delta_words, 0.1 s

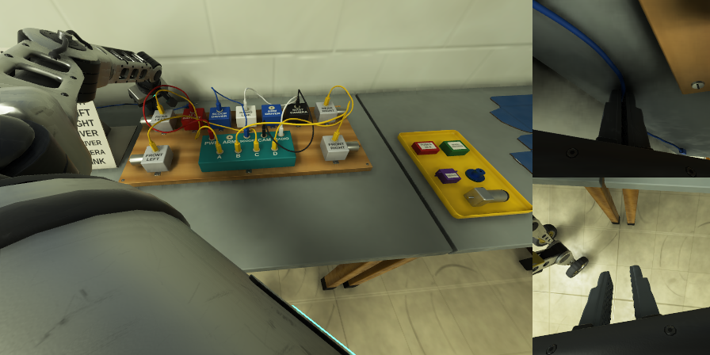R 509 249 -38, -11 95 28, 93 0 37, 21. L -431 434 658, -45 82 35, -62 0 -79, 3. Base. Head 35 53. Camera 450, 0 80 60, 100 0 0

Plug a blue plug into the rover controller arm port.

R away 1 L up 5 near 1 tipaway 0 close 3 B500500500 E500500
